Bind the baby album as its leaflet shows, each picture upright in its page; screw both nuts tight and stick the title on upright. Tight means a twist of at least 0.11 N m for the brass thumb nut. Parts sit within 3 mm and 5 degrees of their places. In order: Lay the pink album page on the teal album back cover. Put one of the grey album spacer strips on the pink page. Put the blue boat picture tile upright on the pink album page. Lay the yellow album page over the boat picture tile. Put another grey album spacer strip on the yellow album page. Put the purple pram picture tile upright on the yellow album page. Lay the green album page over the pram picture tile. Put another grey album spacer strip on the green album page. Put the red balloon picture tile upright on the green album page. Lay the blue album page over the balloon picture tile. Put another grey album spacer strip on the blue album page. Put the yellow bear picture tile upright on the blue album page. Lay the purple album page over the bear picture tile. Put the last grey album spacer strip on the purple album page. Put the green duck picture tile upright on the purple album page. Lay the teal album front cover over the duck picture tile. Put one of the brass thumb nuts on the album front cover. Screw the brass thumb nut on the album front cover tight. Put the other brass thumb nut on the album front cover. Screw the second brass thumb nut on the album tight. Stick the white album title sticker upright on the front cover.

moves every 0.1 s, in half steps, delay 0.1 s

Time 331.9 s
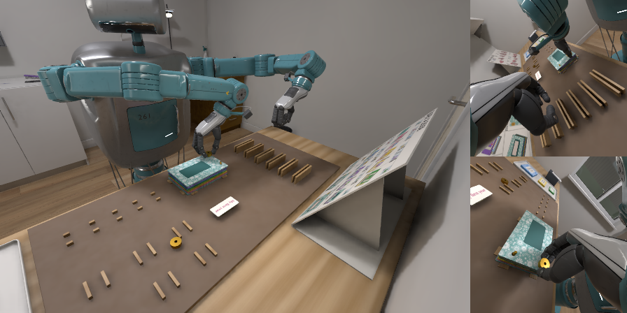C531 R482590411499600500412499452018t515529624i524562626m507562625e445529389 L544570423500600500570500572002t518465606i518441608m506456574e535531502

R501500502500508500500t501507499i499497499
R500500500500524500500
R500502500502556499500
R500502500502588499500
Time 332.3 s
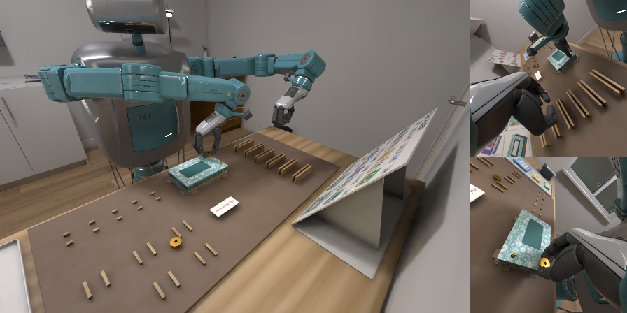C531 R482590411499600500409499459017t515530624i524562626m507562626e445530389 L544570423500600500570500572002t518465606i518441608m506456574e535531502

R500500500500604500500
R500500500498606501500t501507498i499495498m499495498e480516456
R500502500500606500500t501508497
R500502500500606500500t501507498
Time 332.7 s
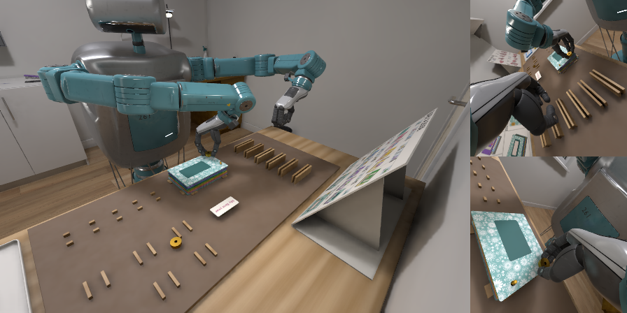C531 R482590411500600499407500537017t515530624i524562625m506562625e443534383 L544570423500600500570500572002t518465606i518441608m506456574e535531502

R500500500500608500500t501508498
R502500499500608500500t501509498
R502500499502606499500
R500500500502606499500e424492427
